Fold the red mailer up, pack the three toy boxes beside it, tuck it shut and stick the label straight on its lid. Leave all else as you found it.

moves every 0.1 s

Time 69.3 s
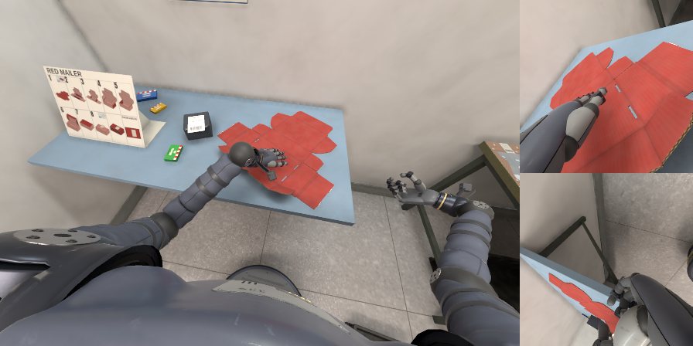C555 R626633343431469566477595522017t517525606i517569608m506543575r490540566l479539560e606608252 L507641351500600504432503427029t555396574i526358599m504346602r482356597l461379588e430620287

L500520496504500499500
L501519497504500499500i500499499
L502517497503500500500i500499499
L502514498502500500500
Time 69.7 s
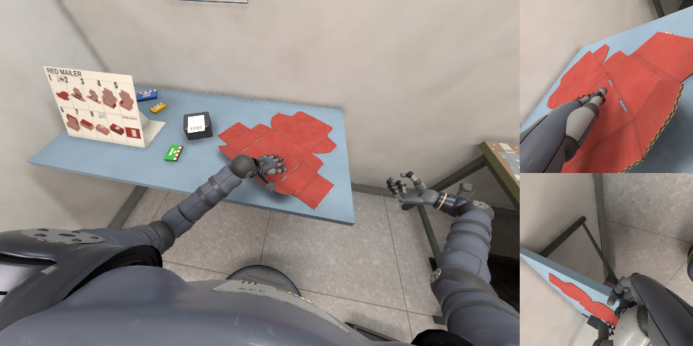C555 R626633343431469566477595522017t517525606i517569608m506543575r490540566l479539560e606608252 L508649350500600509432507427029t555396574i526359600m504346602r482356597l461379588e429623282

L501510498i500499498
L500505499i501498497
hold
hold
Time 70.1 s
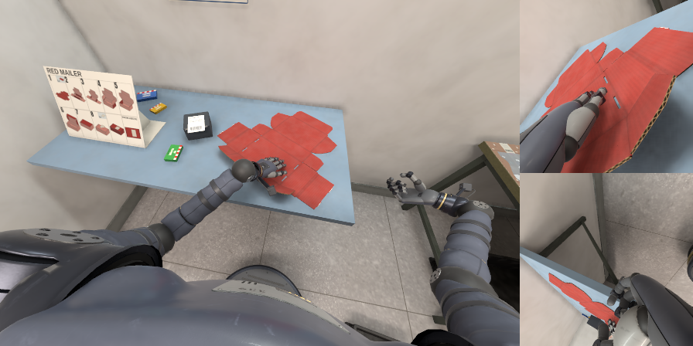C555 R626633343431469566477595522017t517525606i517569608m506543575r490540566l479539560e606608252 L508652349500600510432507427030t555396574i527357597m504346602r482356597l461379588e428623281

Li500499499
L500501500
L500504500
L500506500
L500506500
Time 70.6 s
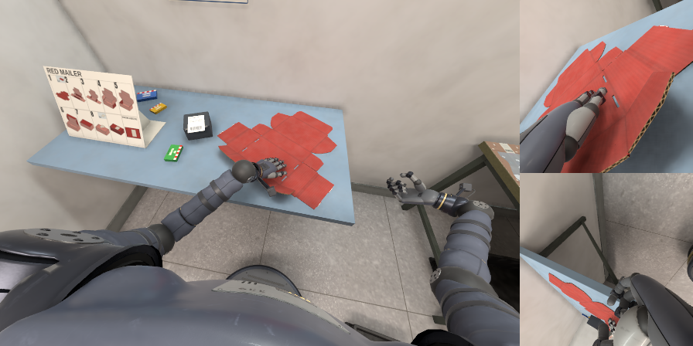C555 R626633343431469566477595522017t517525606i517569608m506543575r490540566l479539560e606608252 L508653349500600510432508427030t555396574i527356597m504346602r482356597l461379588e428623280

L499506499
L499506499m500499498
L500506500
L500506500
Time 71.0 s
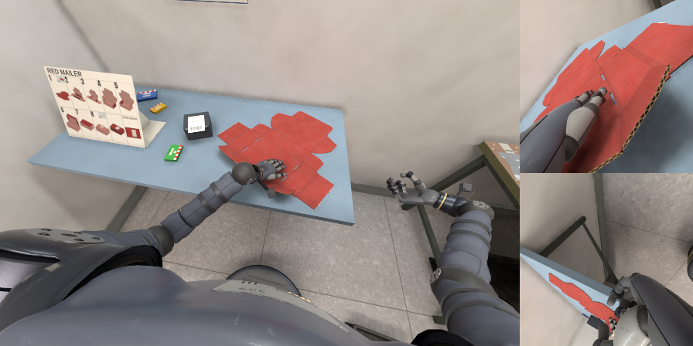C555 R626633343431469566477595522017t517525606i517569608m506543575r490540566l479539560e606608252 L508655349501599511432508427032t555396574i527356596m504344599r482356597l461379588e428624279

L500505500m501503504
L500505500m501503504
L500505500
L499505500i500502502m501505506
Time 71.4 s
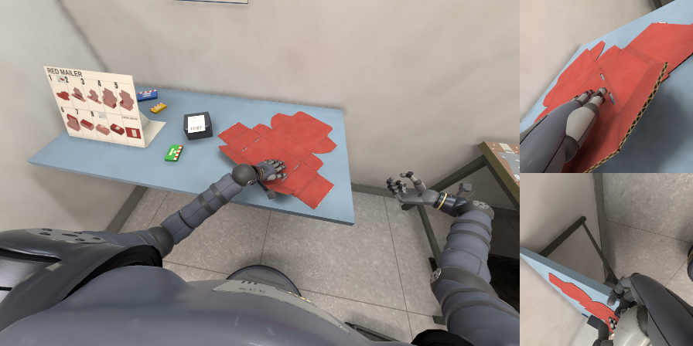C555 R626633343431469566477595522017t517525606i517569608m506543575r490540566l479539560e606608253 L508656349502599512432510427032t555396574i527355595m504343598r482355597l460379588e428624279

L499506500m501506507
L500506500498500502500i500503503
Lm501507508
Li500503503m502507508
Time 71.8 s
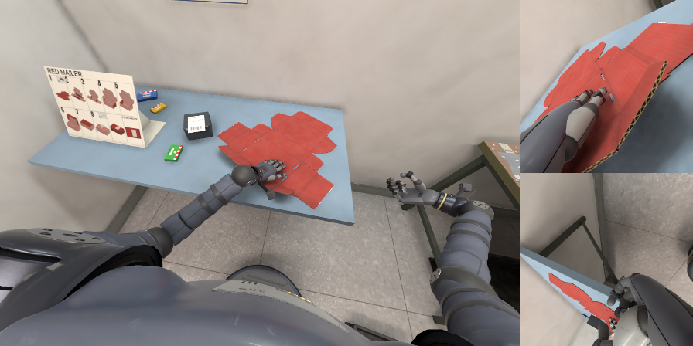C555 R626633343431469566477595522017t517525606i517569608m506543575r490540566l479539560e606608253 L508656350503599513432511427031t555396574i527356596m504344599r482355597l460379587e428624278

Li500503503m502508509
Li500503504l499498497
Li500502503m502509509
L499505499496500504500i500503504m502509510
L498503499494500506500
L498502499493500507500
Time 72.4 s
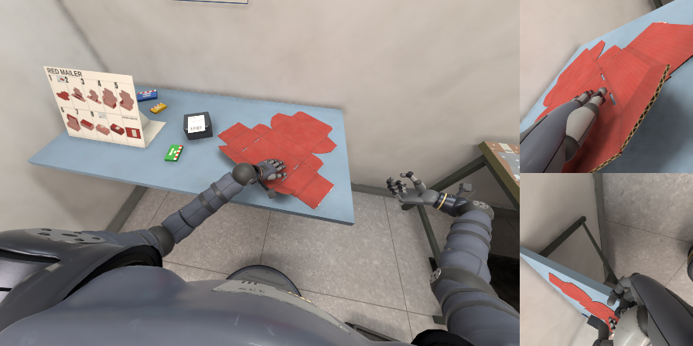C555 R626633343431469566477595522017t517525606i517569608m506543575r490540566l479539560e606608253 L508655350500599511432508427031t555396574i527356597m504345600r482355597l460379588e428624280

L499503499492500507500m502510511
L500505497
L501507496m502511511
L504507494m502511511
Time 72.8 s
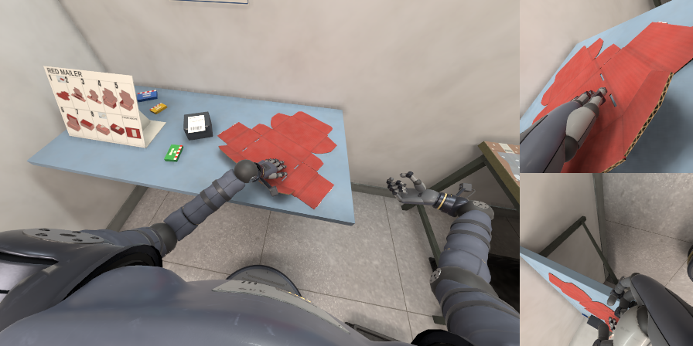C555 R626633343431469566477595522017t517525606i517569608m506543575r490540566l479539560e606608253 L509654349498600508432505426030t555396574i526357597m503345600r482355597l460379588e430623281

L507507491495501504500m503512512
L509507489
L510507488i502503503
L510507487
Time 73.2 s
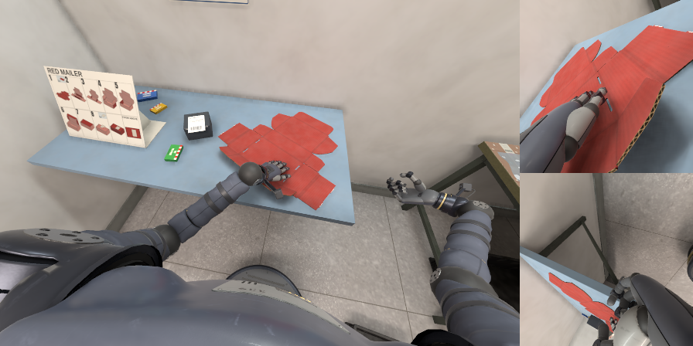C555 R626633343431469566477595522017t517525606i517569608m506543575r490540566l479539560e606608253 L512654346498600508433504426030t555396574i526357598m501346601r482355597l460379588e432624280

L510507487i502502502m507512512
L509507488i502501501m508512512
L508507489
L507507490i502501501m508512512
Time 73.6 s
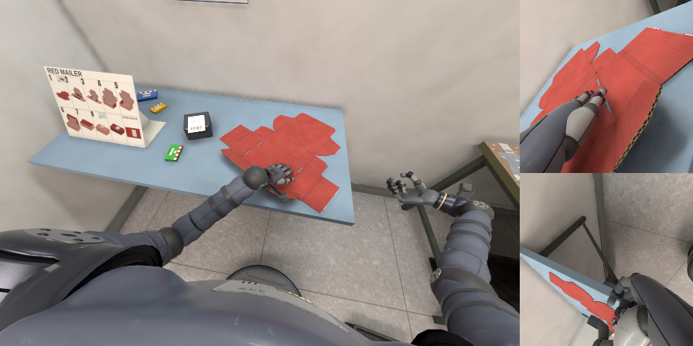C555 R626633343431469566477595522017t517525606i517569608m506543575r490540566l479539560e606608253 L516653342497600507433504426029t555396574i527358598m503346601r482355597l460379587e435625279

L506507492m508512512
L504507494
Li501500500m508512512
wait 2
L501507497
